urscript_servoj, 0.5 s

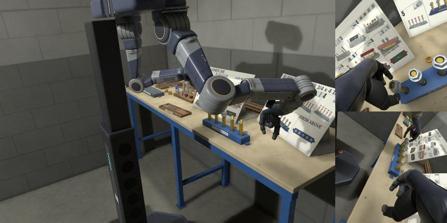R joints 84 50 -80 67 86 -90 -102, 375 -407 143, 0 0 -100, 14 99 0, 23, tips 16 20 124, 15 73 125, 7 43 74, -10 41 66, -21 39 60. L joints 46 14 -89 96 -14 -71 52, 439 52 121, 0 -1 -100, -100 -6 0, 23, tips 15 -20 124, 15 -73 125, 7 -43 74, -10 -40 66, -21 -39 59. Torso joints 809. Base. Camera -357 -979 595, 43 83 -35, 87 -48 -8
servoj([1.4695, 0.8802, -1.3933, 1.1744, 1.4991, -1.5757, -1.7856]) # right
rq_move(193) # right
set_thumb([0.016, 0.020, 0.124]) # right
set_index([0.015, 0.073, 0.125]) # right
set_middle([0.007, 0.043, 0.074]) # right
set_ring([-0.010, 0.041, 0.066]) # right
set_little([-0.021, 0.039, 0.060]) # right
servoj([0.7972, 0.2376, -1.5498, 1.6741, -0.2515, -1.2417, 0.9012]) # left
rq_move(195) # left
set_thumb([0.015, -0.020, 0.124]) # left
set_index([0.015, -0.073, 0.125]) # left
set_middle([0.007, -0.043, 0.074]) # left
set_ring([-0.010, -0.040, 0.066]) # left
set_little([-0.021, -0.039, 0.059]) # left
set_torso([0.809])
set_base([0.000, 0.000, 0.0000])

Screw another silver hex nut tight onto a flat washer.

servoj([1.4704, 0.8804, -1.3930, 1.1750, 1.4997, -1.5765, -1.7858]) # right
rq_move(194) # right
servoj([0.6658, 0.2402, -1.4629, 1.6490, -0.3108, -1.3196, 1.0280]) # left
rq_move(205) # left
set_thumb([0.015, -0.022, 0.125]) # left
set_index([0.016, -0.071, 0.126]) # left
set_middle([0.006, -0.043, 0.074]) # left
set_ring([-0.009, -0.040, 0.066]) # left
set_little([-0.021, -0.039, 0.060]) # left
set_base([0.000, 0.000, 0.0002])
